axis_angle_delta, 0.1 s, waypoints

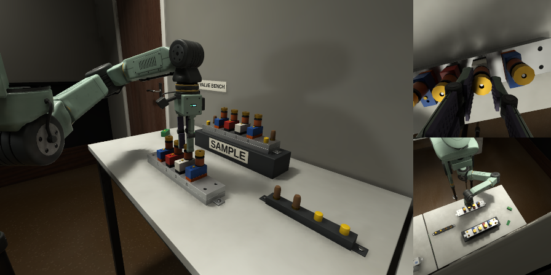R 582 -90 966, -1 0 -100, -25 -97 0, 24. Base. Camera 249 -551 1175, 63 71 -32, 75 -66 1

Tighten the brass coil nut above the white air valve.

position: 0.2 0.1 0.0; rotation: 0.00 -0.02 -1.00 18.0; gripper: 1.3
base: 0.1 0.0 0.0
